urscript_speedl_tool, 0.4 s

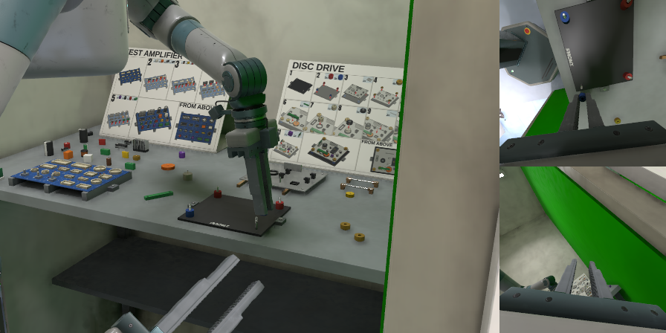R -8 343 619, 64 -46 61, 69 69 -21, 30. L 33 452 1111, 16 98 -9, 48 0 88, 16. Base. Camera 512, 0 31 95, 100 -1 0

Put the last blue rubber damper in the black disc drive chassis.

speedl(in_tool([0.000, 0.000, 0.000, 0.00, 0.00, 0.00]), a=5) # right
rq_move(195) # right
speedl(in_tool([0.025, -0.001, -0.003, 0.01, 0.02, 0.00]), a=5) # left
rq_move(255) # left
set_base([0.000, 0.000, 0.000])
